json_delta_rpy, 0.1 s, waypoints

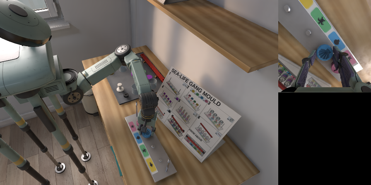R 537 -317 51, 0 0 -100, -78 63 0, 49. Base. Camera 308 -754 853, 27 64 -72, 92 -40 -1

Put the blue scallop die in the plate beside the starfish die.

{"arm": {"position": {"x": -0.3, "y": 0.2, "z": -4.1}, "rotation": {"roll": 0.0, "pitch": 0.0, "yaw": -0.5}, "grip": 0.37}, "base": {"forward": -0.6, "left": -0.1, "turn_left": 0.0}}
